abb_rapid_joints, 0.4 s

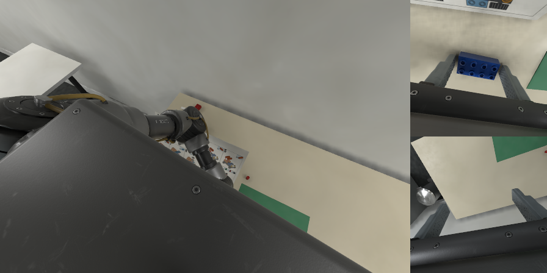R joints -4 136 2 124 -58 34 136, 357 -478 549, 0 0 -100, 0 100 0, 110. L joints 45 1 -125 102 -65 -51 13, 160 65 16, 0 0 -100, -2 -100 0, 77. Torso joints 883. Base. Head 32 62. Camera 105 34 830, 40 25 -88, 53 -85 0
T_ROB_R: MoveAbsJ [-4.2,135.6,1.5,123.7,-57.6,34.3,136.4], vmax, fine, tool0;
T_ROB_R: g_MoveTo 110.0;
T_ROB_L: MoveAbsJ [45.0,1.0,-125.3,102.1,-65.3,-50.9,13.1], vmax, fine, tool0;
T_ROB_L: g_MoveTo 77.3;
Set_torso [883.4];
Set_base [0.0,0.0,0.0];
Set_head [31.9,61.9];

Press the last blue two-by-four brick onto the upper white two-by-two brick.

T_ROB_L: MoveAbsJ [45.1,1.0,-125.3,102.1,-65.2,-50.8,12.9], vmax, fine, tool0;
T_ROB_L: g_MoveTo 48.3;
Set_base [-0.1,0.1,0.0];
